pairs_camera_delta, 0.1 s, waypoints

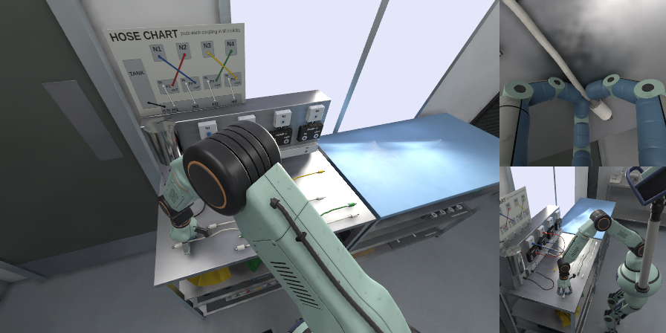R -232 282 705, -10 73 67, -69 44 -57, 4, tips 0 -10 130, 12 6 131, -5 2 131. Base. Head -15 45. Camera 696, 0 -71 -71

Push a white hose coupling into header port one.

position x=+0 y=+1 z=+1 rotation rx=+0.4 ry=+0.0 rz=+0.0 grip=-4 thumb thumb_x=+0 thumb_y=+3 thumb_z=-2 index index_x=-8 index_y=-4 index_z=-5 middle middle_x=+8 middle_y=-3 middle_z=-6 | base forward=+0 left=+0 turn_left=+0.0 | head pan=-0.1 tilt=+0.0
